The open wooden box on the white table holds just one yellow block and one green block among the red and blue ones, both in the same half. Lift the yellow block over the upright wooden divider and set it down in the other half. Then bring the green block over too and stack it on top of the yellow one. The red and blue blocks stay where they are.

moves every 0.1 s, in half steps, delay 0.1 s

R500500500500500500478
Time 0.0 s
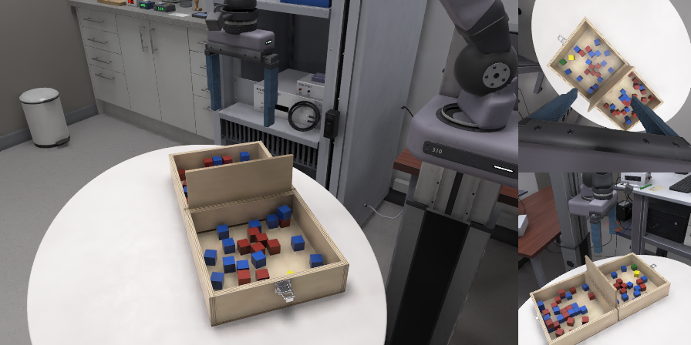C531 R491586448500600500420500560128e565496443

R507512487
R520532467498498502466
R532550446496496502500
R539560433496494502479
R541568431494494504500
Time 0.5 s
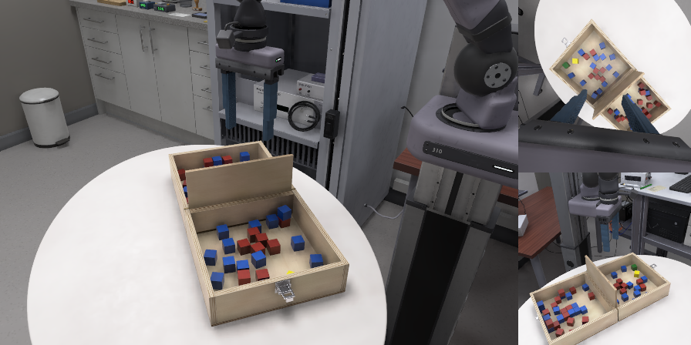C531 R496594440499600498419500558070e567494441

R539570431494494504478
R541570431494494502500
R541572431494494502500
R539574433492494505500
R538576435492494505500
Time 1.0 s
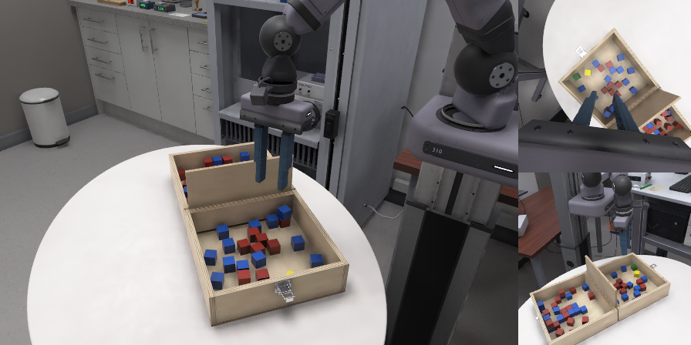C531 R507614421496600494416500554039e568493435

R534578439494494504500
R530584442494494502500
R525578452494496502500
R520570469
R513550483
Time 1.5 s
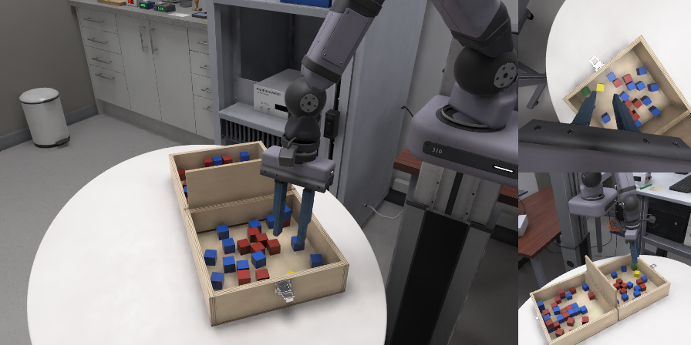C531 R515635406493599489413500550039e561500427

R506532494
R500516498
hold
hold
R500502498
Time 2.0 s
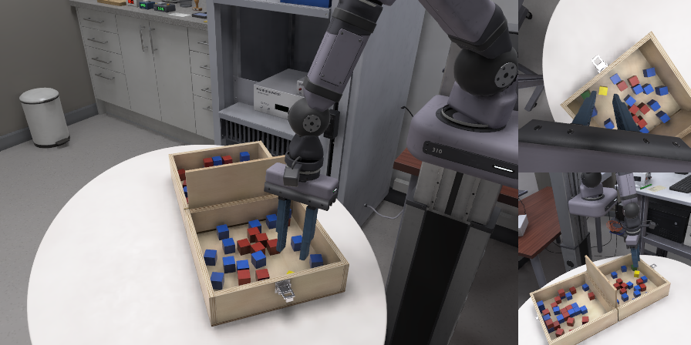C531 R517642405493599488413500550039e556504424

R502522498
R502544498
R502560498
R502566498
R502558500
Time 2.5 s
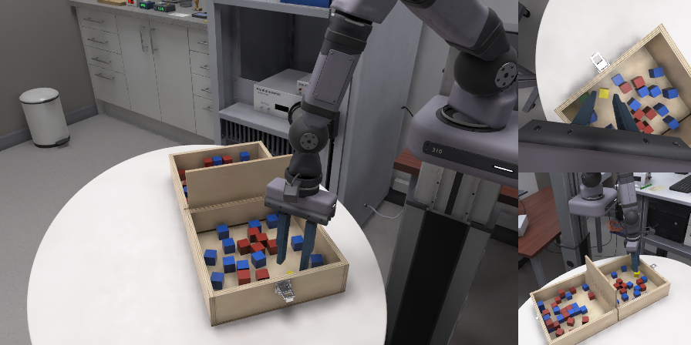C531 R517652404493599488413500550039e552510422

R500544500
R498528500
R498516500
R500506500
hold
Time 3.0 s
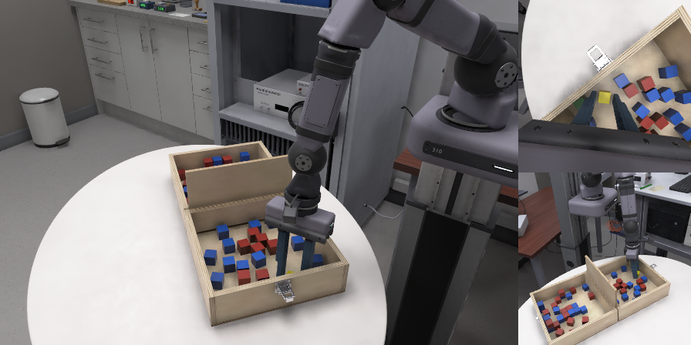C531 R517661404493599488413500550039e546518420

R500500500
R500500500
R500500500500500500470
hold
hold
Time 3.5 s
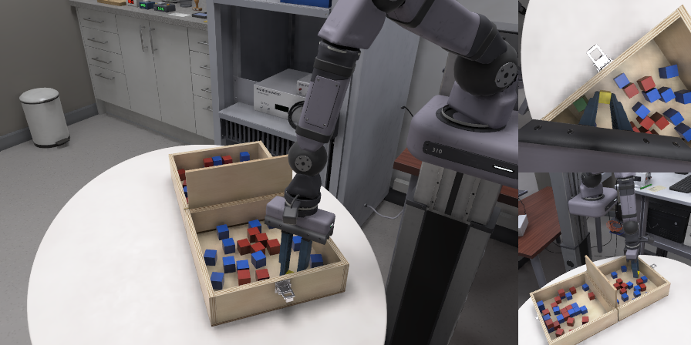C531 R517661404493599488413500550025e546519420

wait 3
R500466500
R498432504
R495412520500496500500
R491408539500492498500
R483412549500486498500
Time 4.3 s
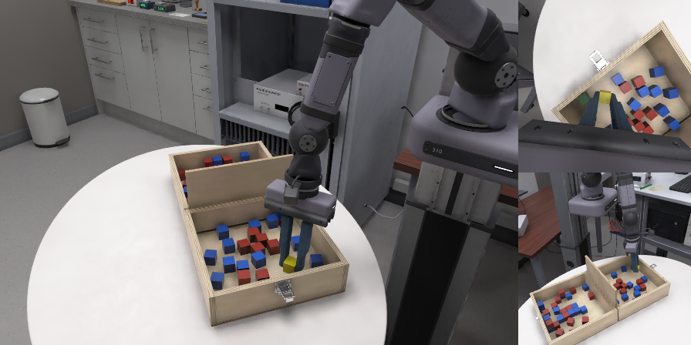C531 R516649406493599488413499549024e552509423

R484426551500484498500
R490458533
R497486510502498500500
hold
hold
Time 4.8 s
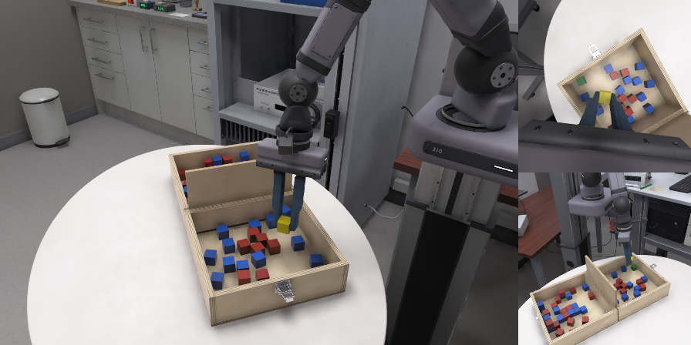C531 R513633415495599487409500541024e560500432

R492474525500492500500
R484448551500484500500
R479434568498482500500
R477436574500480500500
R475440578502480500500
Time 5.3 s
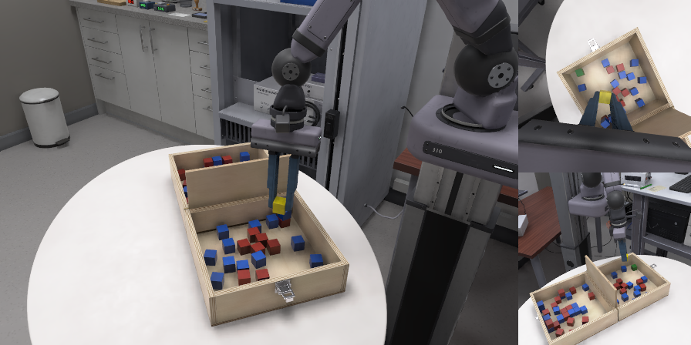C531 R511624424495599486405500532024e564496437

R474444582502478500500
R472452588500478500500
R470460592500478500500
R469476594502478500500
R467492595502478500500
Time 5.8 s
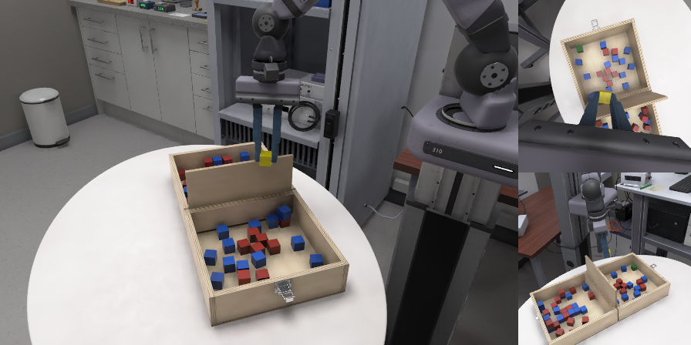C531 R503610447498599485401500512024e566495447

R468516590500478500500
R472540586500478500500
R479566574502480500500
R482582557502480502500
R487592541502480502500
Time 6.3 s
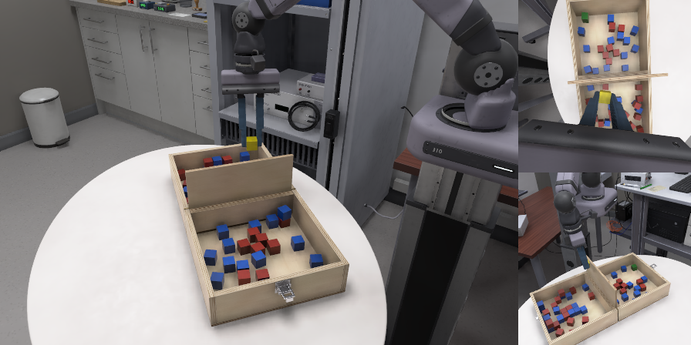C531 R496616471502599485400501491024e555506459

R490598529502482502500
R491602521502482502500
R495600514500482502500
R499586508500488502500
R498570504
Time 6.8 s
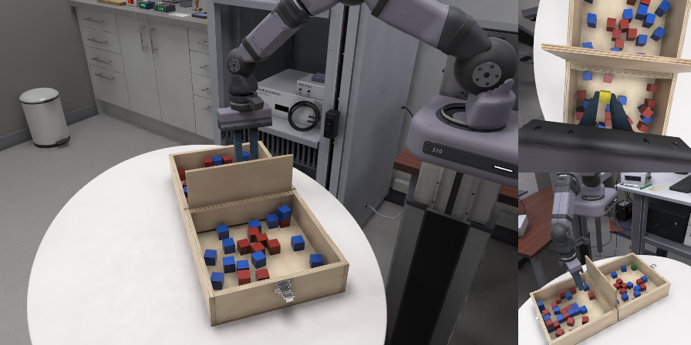C531 R493643479504599486404500473024e545524466

R498544502502498502500
R500526500
R500510500500500500500
hold
hold
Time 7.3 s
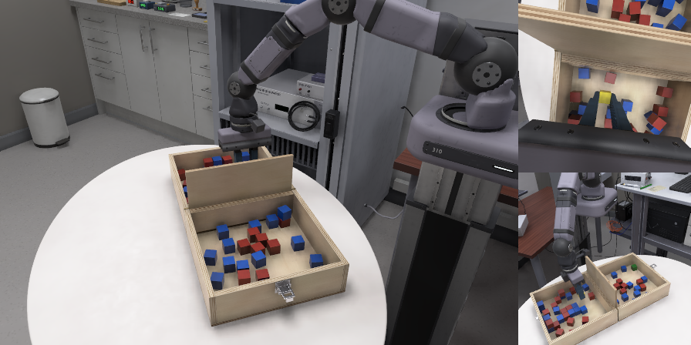C531 R493654479504599487404500471024e542532467

hold
R500510498
R502522498
R502528498
R500528500
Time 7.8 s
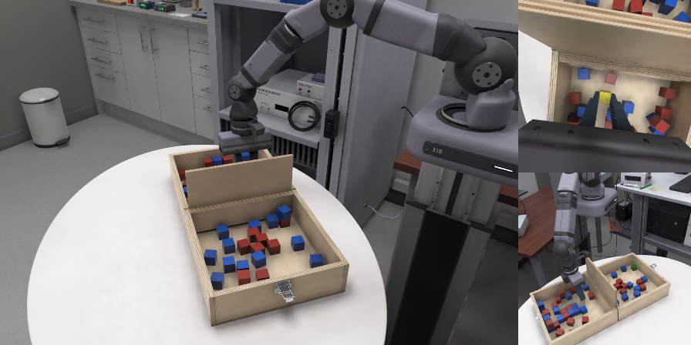C531 R494657479504599487404500471024e542534467

R500520500
R500510500
R500504500
hold
hold
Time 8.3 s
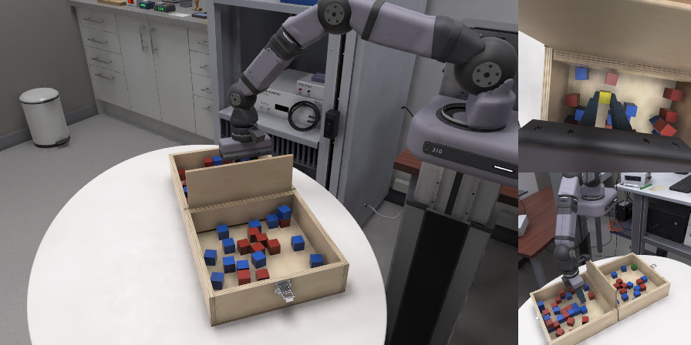C531 R494661479504599487404500471024e541537467

R500500500500500500515
R500500500500500500513
hold
hold
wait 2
R500470500
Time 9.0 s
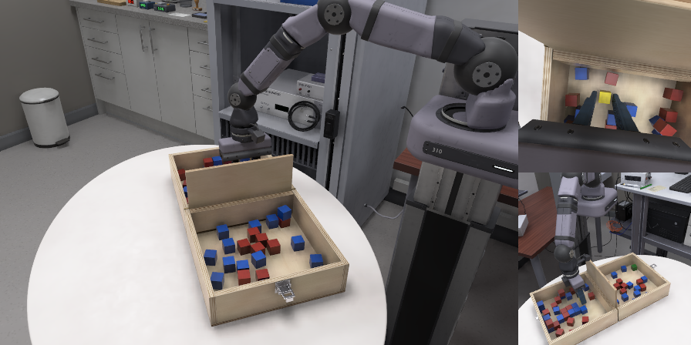C531 R494661479504599487404500471037e541537467

R500438500
R502410498
R505396492502502498500
R507390485504502498500
R510390477504502498507
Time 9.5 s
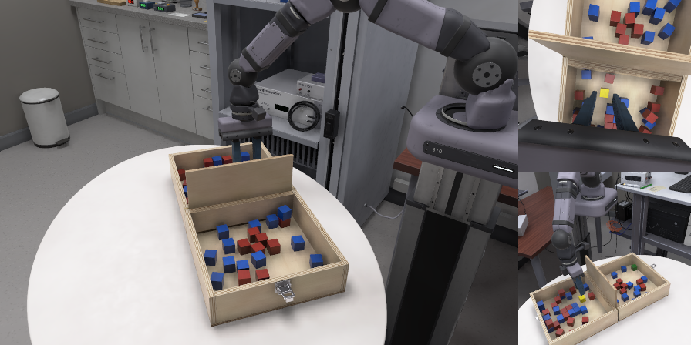C531 R494643479504599487404500471037e545524465

R518396467504504496500
R523404456504504496500
R530418440504504496500
R539432425504504496500
R544454413504504496500
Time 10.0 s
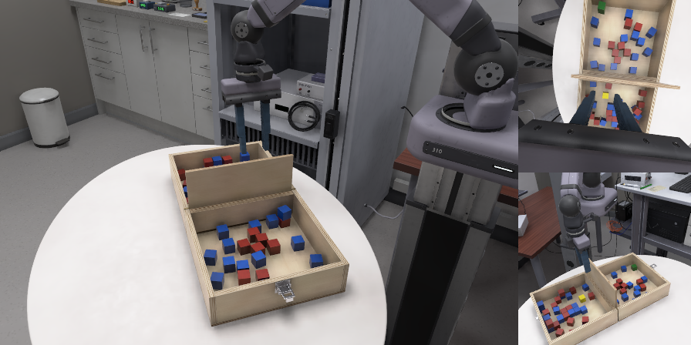C531 R499616468505599491403503475044e557504455

R547474404504504496500
R547498402504504496500
R547516400504504496500
R547532402504504496500
R546542407504502496500
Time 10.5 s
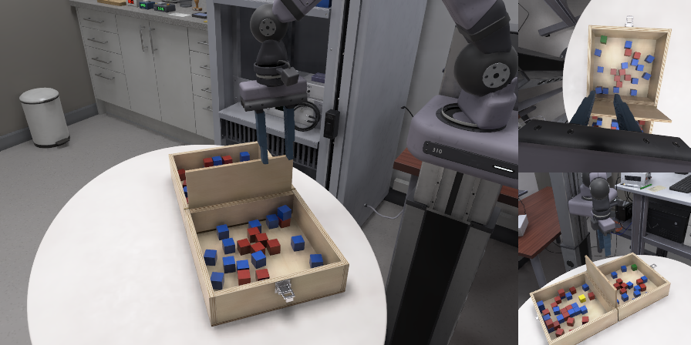C531 R512611443508600496403507479044e567494442

R542550409504502496500
R540558413502504498500
R538566419502504498500
R535572425502504498500
R531580432502504498500
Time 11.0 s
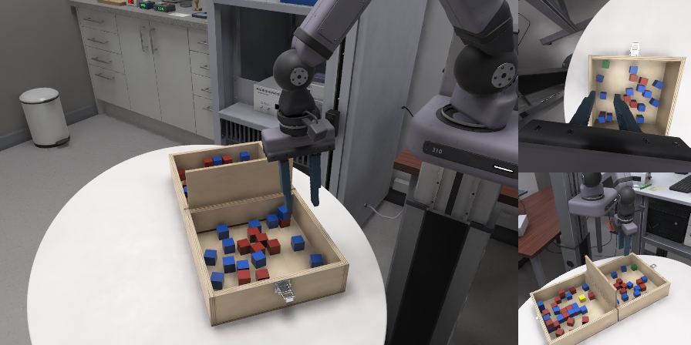C531 R523626418511599500402511482044e564497429

R528586440502502498500
R519580459502502498500
R512568475
R507548487
R502526494
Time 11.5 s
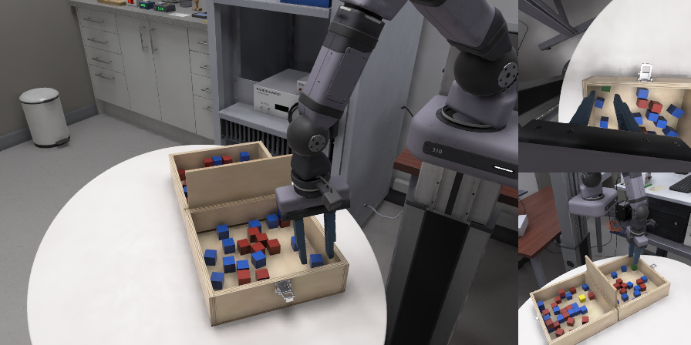C531 R530647405513599503402513485044e554509417

R500510498
hold
hold
hold
R502516502
R502532502
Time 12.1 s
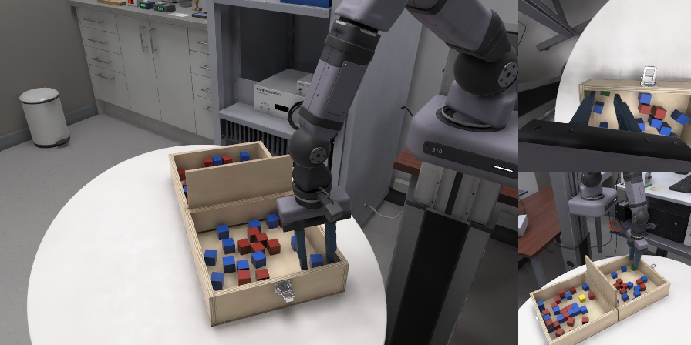C531 R530651404513599502402513485044e552512416

R502540500
R500540500
R500530500
R498516500
R500506500
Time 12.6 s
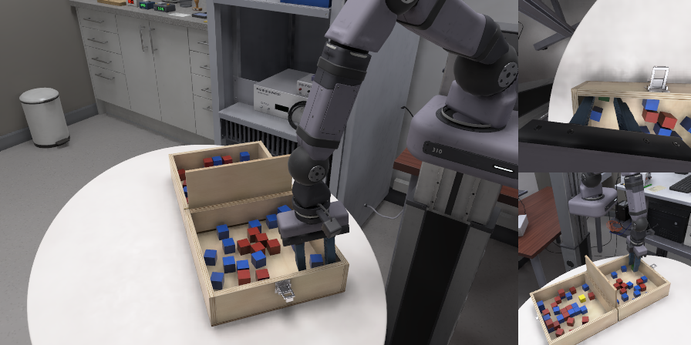C531 R530660404513599502402513485044e548519414

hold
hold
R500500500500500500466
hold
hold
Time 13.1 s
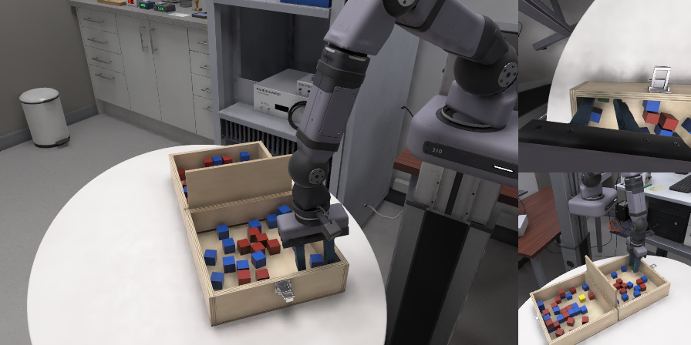C531 R530661404513599502402513485028e548519414

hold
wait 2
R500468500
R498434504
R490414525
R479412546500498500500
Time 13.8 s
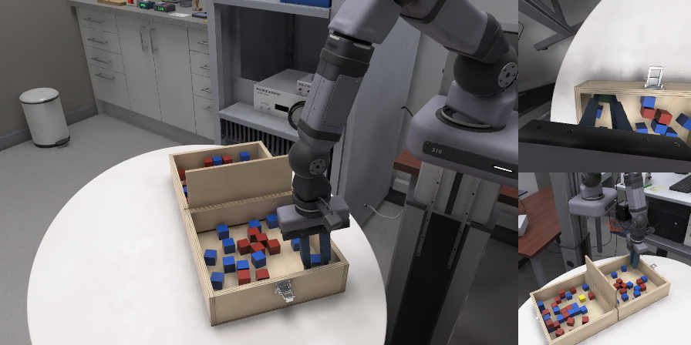C531 R530654404512599502402512485025e551514416

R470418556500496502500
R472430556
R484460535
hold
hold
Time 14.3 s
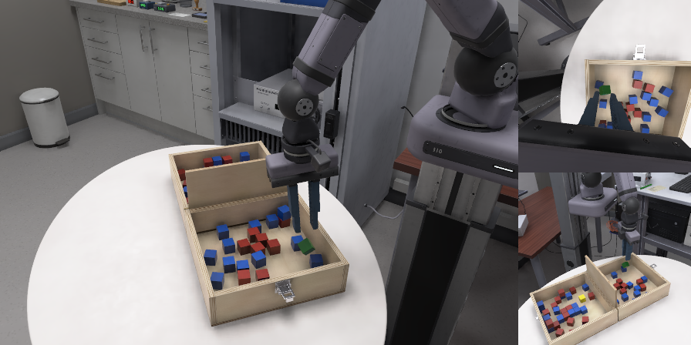C531 R524634417511599501402511483025e559501427

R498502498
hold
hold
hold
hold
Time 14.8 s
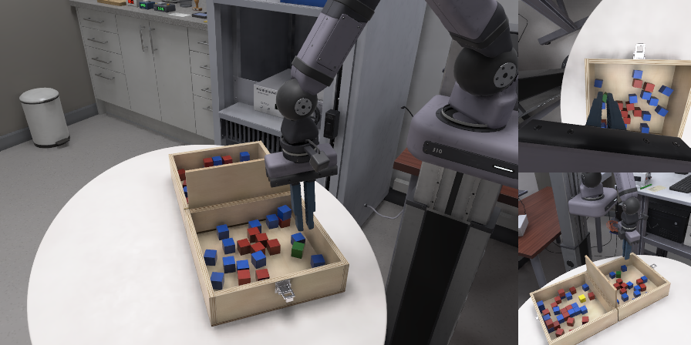C531 R524635417511599502402511483010e558502427

hold
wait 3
R498508506500510502510
R497516510498520504520
R497520514498528506500
R497522516501532508509
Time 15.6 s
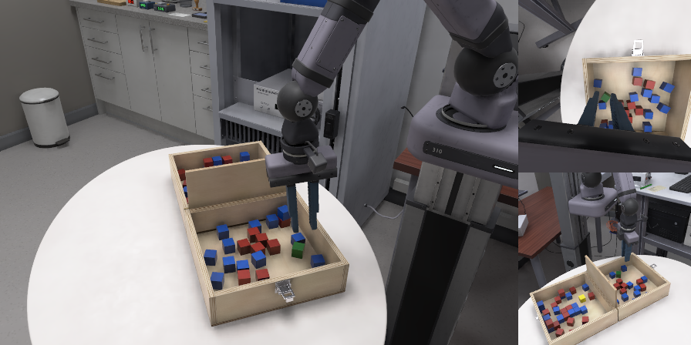C531 R524636418510599501401510490030e558502427

R497524516501534508500
R495524516501532508500
R495526516501532508500
R495528516503532508500
R497532518502524506500
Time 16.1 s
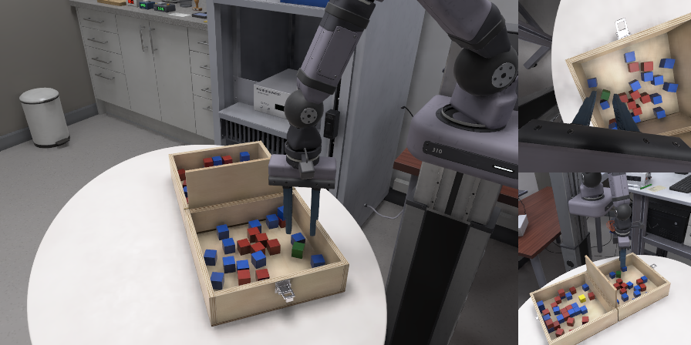C531 R522643422503600499402503520039e555504429

R497536520500512502500
R497530514500504502500
R497520508
R500510502
R500504500500500500500
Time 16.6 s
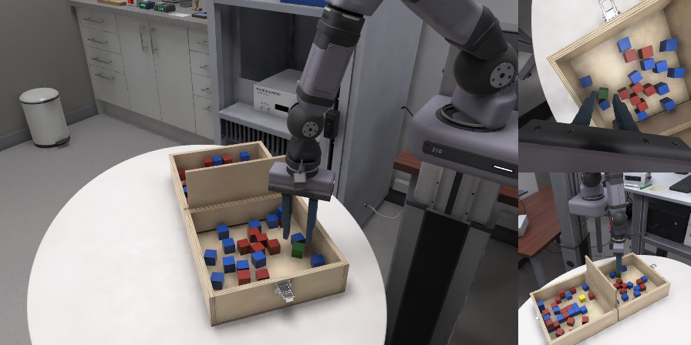C531 R522651426500600500405500532039e550509431

R500500500
hold
R500502500
R502514502
R502528502500498500500
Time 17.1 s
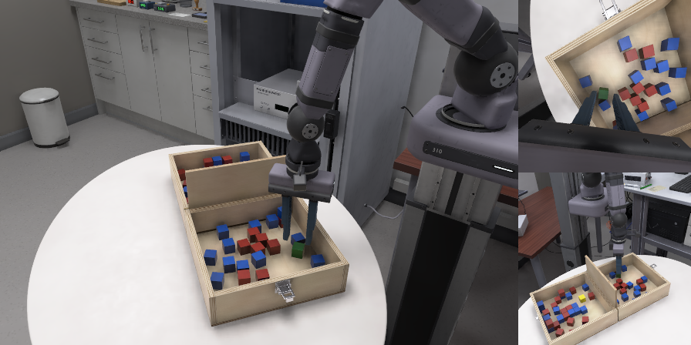C531 R522652426500600500405500532039e550510431

R500538500
R500538500
R500528500
R500516500
hold
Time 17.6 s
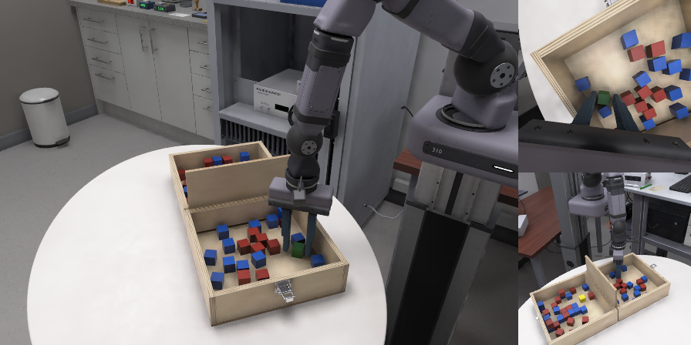C531 R522660427500600500405500531039e545516430

hold
R500500500
hold
R500500500500500500471
hold
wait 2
